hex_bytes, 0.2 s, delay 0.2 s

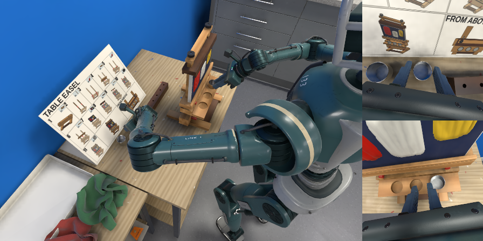R 164 749 718, -60 78 17, 27 0 96, 21. L -212 893 599, -46 82 34, 59 0 81, 48. Base. Camera 921, 1 82 57, 100 -1 0

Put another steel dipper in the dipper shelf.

80469084281B9427FFFFF800800800800800800B4E800800800
